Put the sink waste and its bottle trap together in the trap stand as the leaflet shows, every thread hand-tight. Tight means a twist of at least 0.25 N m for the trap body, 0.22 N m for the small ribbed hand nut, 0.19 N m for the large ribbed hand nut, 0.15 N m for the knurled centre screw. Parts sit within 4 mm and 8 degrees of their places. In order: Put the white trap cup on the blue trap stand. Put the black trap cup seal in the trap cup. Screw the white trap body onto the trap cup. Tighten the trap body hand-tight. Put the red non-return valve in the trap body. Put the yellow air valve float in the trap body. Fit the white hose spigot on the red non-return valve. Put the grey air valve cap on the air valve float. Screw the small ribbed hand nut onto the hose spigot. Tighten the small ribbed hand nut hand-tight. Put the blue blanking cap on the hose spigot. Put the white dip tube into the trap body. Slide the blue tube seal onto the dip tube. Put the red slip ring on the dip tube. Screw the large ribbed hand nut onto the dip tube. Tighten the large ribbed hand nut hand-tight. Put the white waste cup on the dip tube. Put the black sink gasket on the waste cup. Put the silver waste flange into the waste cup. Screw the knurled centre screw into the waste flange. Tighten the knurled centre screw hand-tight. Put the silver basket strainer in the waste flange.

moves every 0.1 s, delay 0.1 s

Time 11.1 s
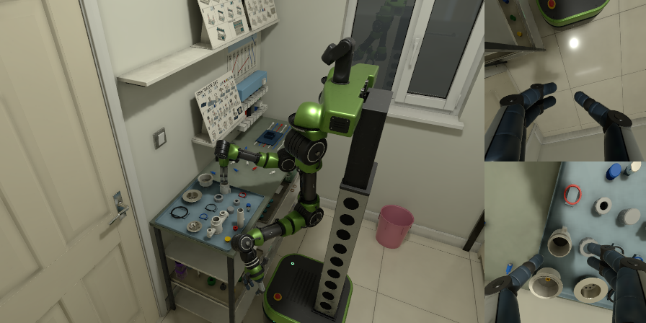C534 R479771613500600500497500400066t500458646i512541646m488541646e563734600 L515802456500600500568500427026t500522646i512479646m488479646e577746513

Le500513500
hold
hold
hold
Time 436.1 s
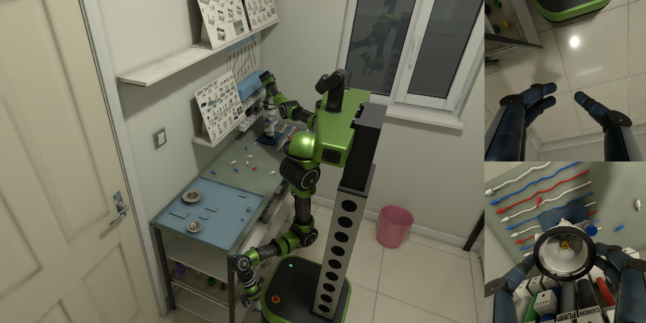C534 R555736776500600501433500426085t500448645i512550646m488549647e575701684 L512827451500600500568500427026t500522646i512479646m488479646e574774509

R501506498
R500505498
R500504498
R501499498
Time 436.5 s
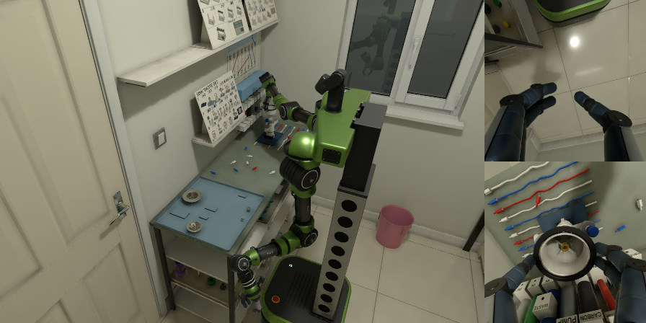C534 R556738776500600501433500426085t500448645i512550646m488549647e575702684 L512827451500600500568500427026t500522646i512479646m488479646e574774509

R501498499
R501498499
hold
hold
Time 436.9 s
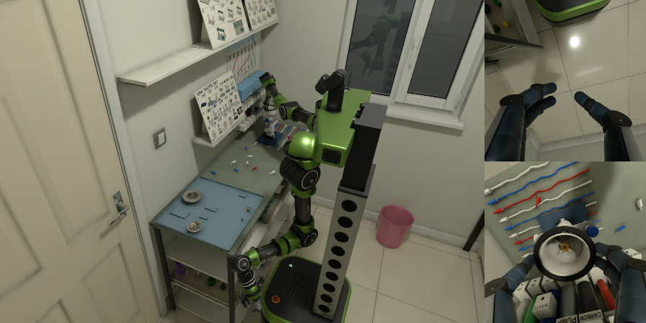C534 R556738776500600501433500426085t500448645i512550646m488549647e575702684 L512827451500600500568500427026t500522646i512479646m488479646e574774509

hold
Rt500507501i500494501m500495500
Rt500503501i500497501m500498500
Rt500499500i500501500m500501500
Rt500498500i500502500m500502500
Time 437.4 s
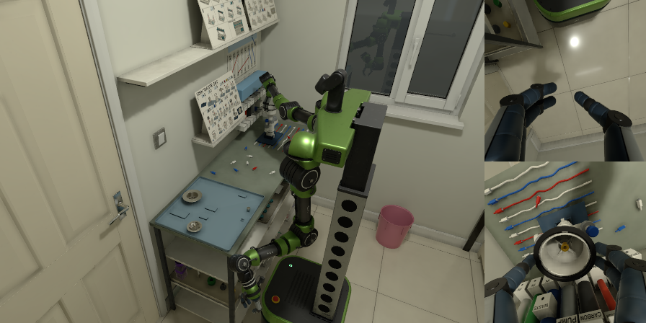C534 R556738776500600501433500426086t500447645i512550647m488550647e575702684 L512827451500600500568500427026t500522646i512479646m488479646e574774509

Rt500497499i500503499m500503500
Rt500496500i500504500m500504500
Ri500505500m500505500
hold
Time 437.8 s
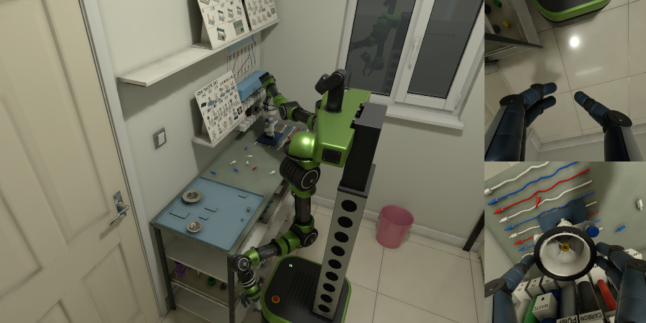C534 R556738776500600501433500426093t500444645i512554646m488553647e575702684 L512827451500600500568500427026t500522646i512479646m488479646e574774509

Ri500502500
R500492498
R500484498
R500476498
